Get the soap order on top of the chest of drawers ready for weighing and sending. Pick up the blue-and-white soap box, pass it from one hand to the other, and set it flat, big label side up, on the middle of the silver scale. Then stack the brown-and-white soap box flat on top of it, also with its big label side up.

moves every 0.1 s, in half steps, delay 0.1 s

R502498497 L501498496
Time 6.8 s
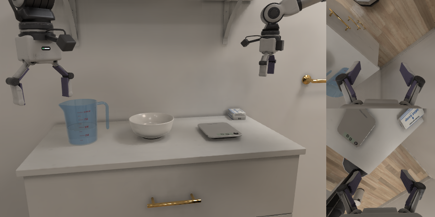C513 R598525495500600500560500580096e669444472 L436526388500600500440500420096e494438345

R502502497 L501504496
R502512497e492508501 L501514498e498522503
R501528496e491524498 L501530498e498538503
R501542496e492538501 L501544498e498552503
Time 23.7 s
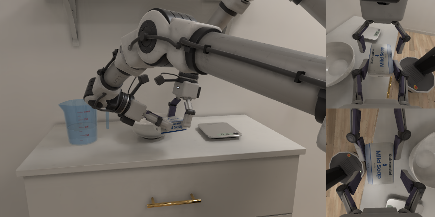C513 R511557449476597489461500592096e570451418 L499555443579550535540500408060e503495370

R501498498500498500460
R502498497500498500460
R502498497500500500460
R501498498500500500468
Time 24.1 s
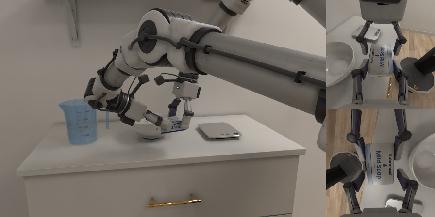C513 R511557449476597489460500592060e570451418 L499556443579550534540500408060e503495370

hold
hold
hold
hold
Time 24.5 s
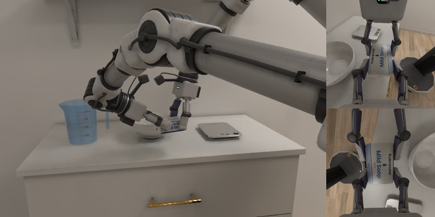C513 R511557449476597489460500592059e570451418 L499556443579550535540500408059e503495370

L502496497500500500537
hold
hold
hold
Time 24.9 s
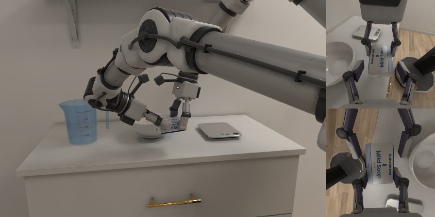C513 R510557449477597489460501592059e570451418 L499555443579550534540500408096e503494370

hold
hold
R518496506502502501500 L492488491
R547494524 L474468478
R568490546499506502500 L467444468
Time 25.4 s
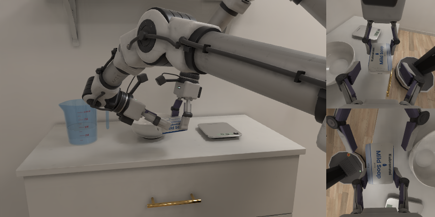C513 R514557451476597490460500592059e573449421 L496553442579550535540500408096e502493369

R581486562500510500500 L474426461
R584484575501512498500 L486422462
R582482581501514498500 L493428465
R579488581502514497500 L498450476
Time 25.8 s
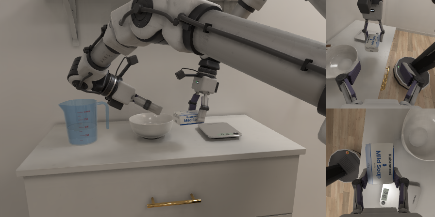C513 R531554465474596490468501595059e590445439 L492538435579550535541500409096e502482363

R577498581504516498500 L500476487
R577510581504516498500 L499494494
R575518580502516497500
R575526578502514497500
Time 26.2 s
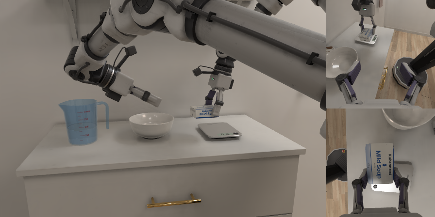C513 R547556483473596493478501598059e611449457 L492535434579550535540500408096e502480362

R571532572502514497500
R559538561504512498500
R542544541504508498500
R523536522502504497500
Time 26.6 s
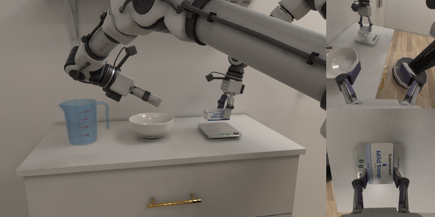C513 R559564495473596495485501599059e625458469 L492535434579550534540500408096e502480362

R510518507
hold
hold
hold
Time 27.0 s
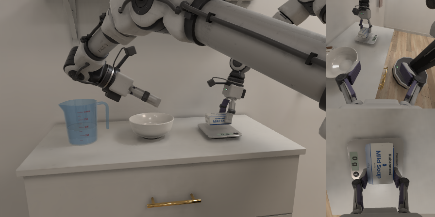C513 R560567497475597496486500599059e625460470 L492535433579550534540500408096e502480362

hold
R504512498502502501500
R504524498
R502526497
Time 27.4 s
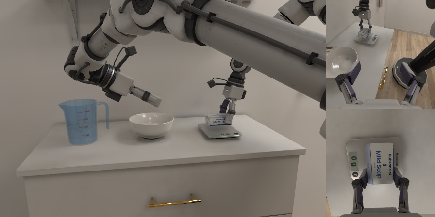C513 R560569497474597497487500599059e624461471 L492535433579550534540500408096e502480362

R502518497
hold
hold
hold
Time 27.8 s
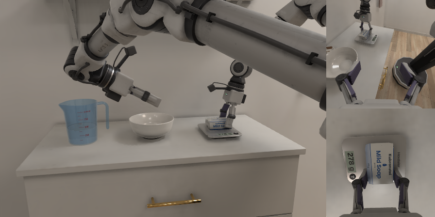C513 R560572497474597497487500599059e623463472 L492535433579550534540500408096e502480362

hold
R501500496500500500525
hold
hold
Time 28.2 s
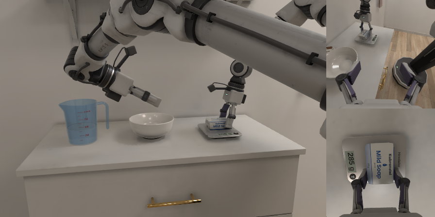C513 R560572497474597496487500599079e623463472 L492535434579550534540500408096e502480362

hold
R503480500
R502450504500504500500
R486438515502514501500
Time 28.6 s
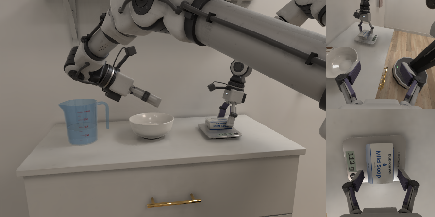C513 R560568497474597497488500599085e625461471 L492535434579550534540500408096e502480362

R459450529502526501500
R436472540502534501500
R422488545500538503500
R423498543502538504500
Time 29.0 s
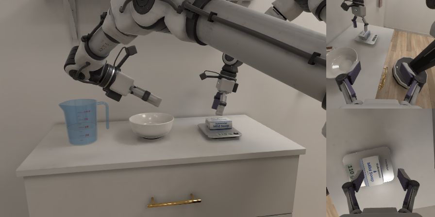C513 R549561505473596503510500600084e613458467 L492536433579550534540500408096e502480362

R425500544504538505500
R425500544504538505500
R425500544504538505500
R423500543504538505500
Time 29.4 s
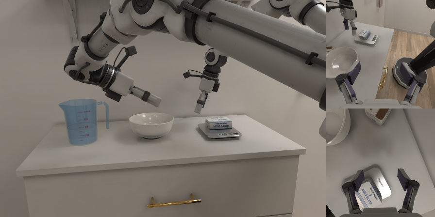C513 R533561515473596512536499593084e596464465 L492535433579550535540500408096e502480362

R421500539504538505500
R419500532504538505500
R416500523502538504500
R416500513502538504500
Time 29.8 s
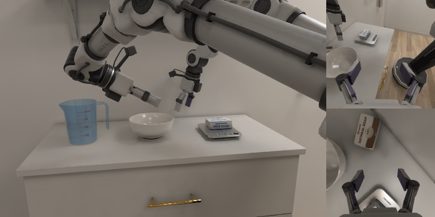C513 R516562522476595519560499580084e581474462 L492535434579550535540500408096e502480362

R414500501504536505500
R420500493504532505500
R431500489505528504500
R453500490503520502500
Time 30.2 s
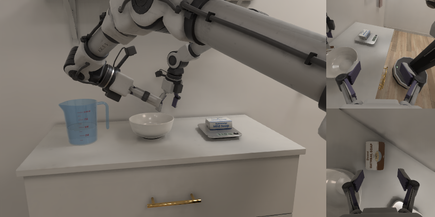C513 R500562522479594526577499564084e568486457 L492535433579550534540500408096e502480362

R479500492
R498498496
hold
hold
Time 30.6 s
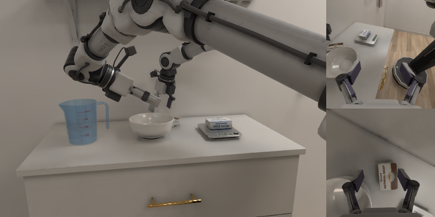C513 R497562521480594527579500561084e566489457 L492535433579550534540500408096e502480362

hold
R523506499492496494496
R543518502482492487500
R542540507481492486500
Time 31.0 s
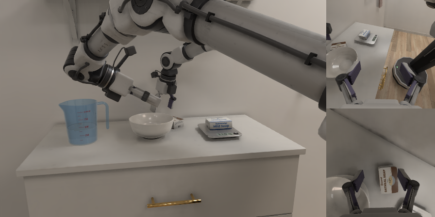C513 R500564522483596521577500563080e567491459 L492535433579550535540500408096e502480362

R527558507486496489500
R512560504
R503548502
R501524498
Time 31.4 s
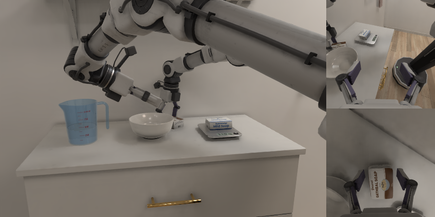C513 R503576524487598514576500565081e566504462 L492536434579550534540500408096e502480362

hold
hold
R504496495501498498470
hold
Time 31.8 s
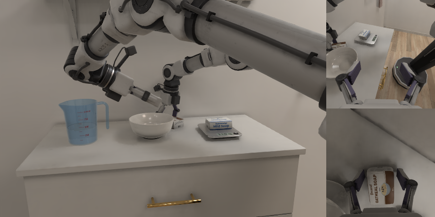C513 R503576524487598515576500565076e566505462 L492535433579550534540500408096e502480362

R504498495500500500500
hold
hold
hold
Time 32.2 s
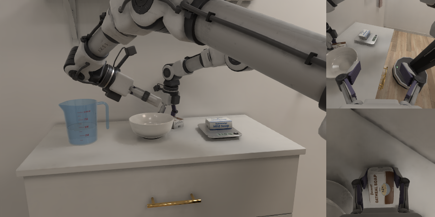C513 R503577524488598514576500565060e566506462 L492535433579550534540500408096e502480362

hold
hold
R503498492
R504496491
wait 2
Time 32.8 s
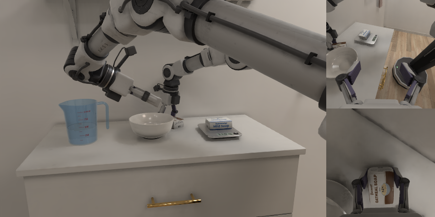C513 R503577524488598514576500565060e566504462 L492535434579550534540500408096e502480362

hold
R511468496500496500500
R520440493500490500500
R541426488500480500500
R561434481500472500500
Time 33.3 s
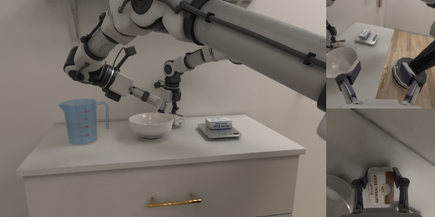C513 R506570524487598514573500569060e570492462 L492536434579550534540500408096e502480362

R571446478500466500500
R571458478498464499500
R568464478498462496500
R567466477500464497500
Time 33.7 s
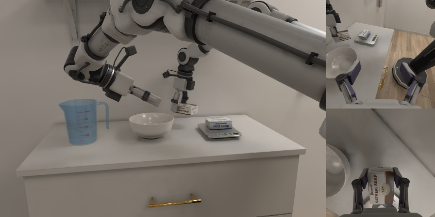C513 R520560520483598511554500584060e582473462 L492535433579550534540500408096e502480362

R563472472498464499500
R559478464498464499500
R553484455500464497500
R548490448500464497500
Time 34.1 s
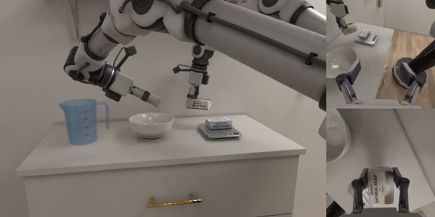C513 R532555514481598506530500595060e594462462 L492535434579550534540500408096e502480362

R544496443500464497500
R542500444498464499500
R540502443498464499500
R538504446498466499500
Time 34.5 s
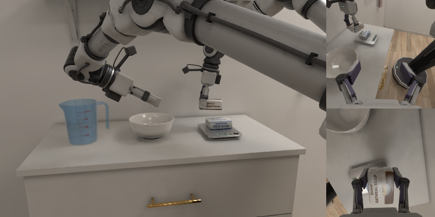C513 R541554503480598501505500600060e603455460 L492535433579550534540500408096e502480362

R531512455498474499500
R522518467498482499500
R514514481500488497500
hold
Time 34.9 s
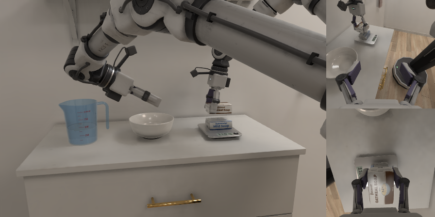C513 R546558495480598497488500599060e607454460 L492535433579550534540500408096e502480362

hold
hold
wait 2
R498498499
hold
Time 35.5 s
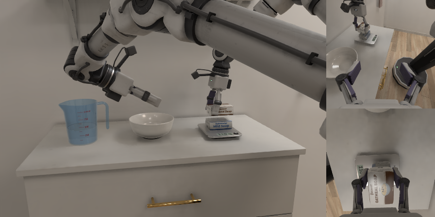C513 R547558494481598497487500599060e606454460 L492535434579550534540500408096e502480362

hold
hold
R504512498
R504524498
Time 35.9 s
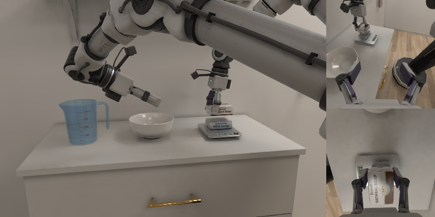C513 R546559495481598497487500599060e606454461 L492535433579550534540500408096e502480362

R502526497
R501518498
hold
hold
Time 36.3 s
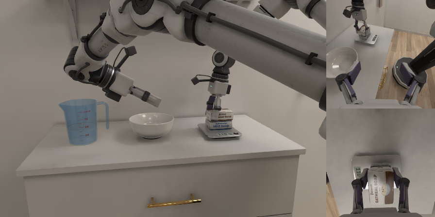C513 R547564495481598497487500599060e605456462 L492535434579550534540500408096e502480362

R501496496
hold
R500498497500500500536
hold
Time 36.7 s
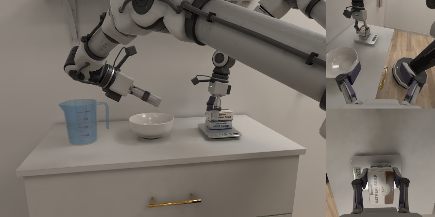C513 R547563495481598497487500599063e605456462 L492535434579550534540500408096e502480362

hold
R502498497
R502492497
R505468496
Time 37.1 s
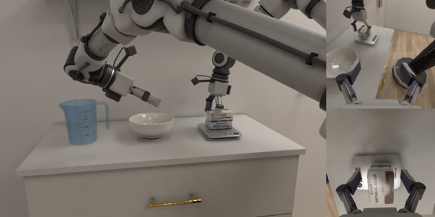C513 R547563495481598497487500599096e605456462 L492535434579550534540500408096e502480362

R509440492
R509420474
R507414458
R500420446
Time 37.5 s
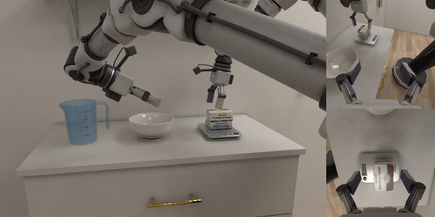C513 R548549491481598498487500599096e611448456 L492535434579550534540500408096e502480362

R497430440500500500500
R496444445
R497456453
R500476470
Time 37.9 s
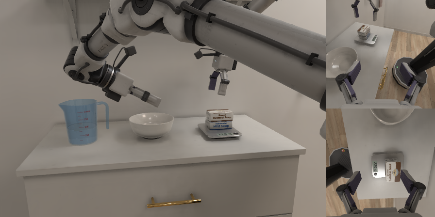C513 R547537480481598498487499599096e613439445 L492535433579550534540500408096e502480362

hold
hold
R501498498
hold
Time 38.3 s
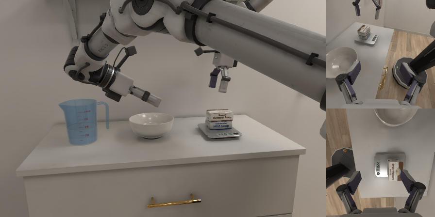C513 R547536479481598498487500599096e613439444 L492536434579550534540500408096e502480362

hold
hold
hold
hold
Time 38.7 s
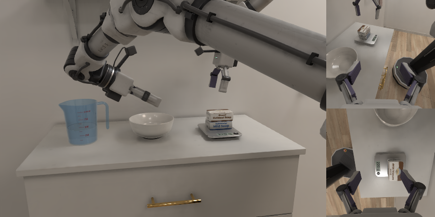C513 R547536479481598498487500599096e613439444 L492535433579550534540500408096e502480362

hold
hold
hold
hold
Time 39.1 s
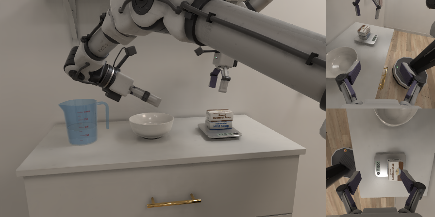C513 R547536479481598498487500599096e613439444 L492535433579550534540500408096e502480362

hold
hold
hold
hold
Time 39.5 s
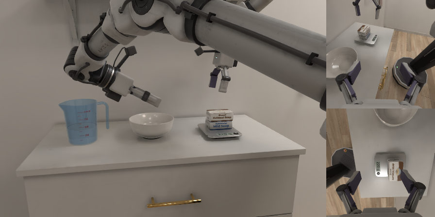C513 R547536479481598498487500599096e613439444 L492535433579550534540500408096e502480362

done
